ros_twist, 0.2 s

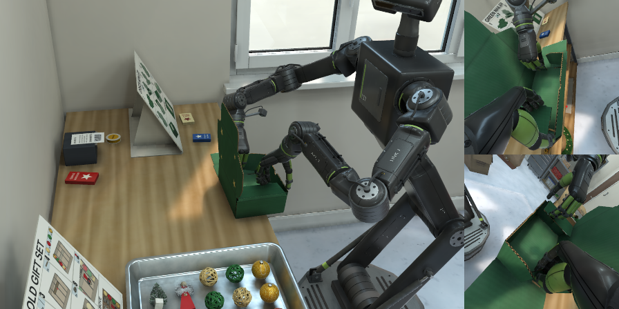R 478 -138 845, 13 0 -99, -6 100 -1, 0, tips 15 39 124, 22 51 125, 4 50 125, -12 48 120, -27 50 108. L 392 47 894, -9 10 -99, -66 74 13, 62, tips 15 -9 125, 21 -86 126, 4 -86 125, -13 -86 122, -28 -88 109. Base. Camera 805 1357 1791, -17 -85 -51, -98 19 2

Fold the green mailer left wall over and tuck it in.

right_twist: {linear: {x: 0.000, y: 0.000, z: 0.000}, angular: {x: 0.00, y: 0.00, z: 0.00}}
right_gripper: {position: 0.000}
right_thumb: {thumb_x: 0.000, thumb_y: 0.000, thumb_z: 0.000}
right_index: {index_x: 0.000, index_y: 0.000, index_z: 0.000}
right_middle: {middle_x: 0.000, middle_y: 0.000, middle_z: 0.000}
right_ring: {ring_x: 0.000, ring_y: 0.000, ring_z: 0.000}
right_little: {little_x: 0.000, little_y: 0.000, little_z: 0.000}
left_twist: {linear: {x: 0.005, y: 0.002, z: 0.000}, angular: {x: 0.15, y: 0.12, z: -0.09}}
left_gripper: {position: 0.062}
left_thumb: {thumb_x: 0.000, thumb_y: 0.000, thumb_z: 0.000}
left_index: {index_x: 0.000, index_y: 0.000, index_z: 0.000}
left_middle: {middle_x: 0.000, middle_y: 0.000, middle_z: 0.000}
left_ring: {ring_x: 0.000, ring_y: 0.000, ring_z: 0.000}
left_little: {little_x: 0.000, little_y: 0.000, little_z: 0.000}
cmd_vel: {linear: {x: 0.000, y: 0.000}, angular: {z: 0.00}}
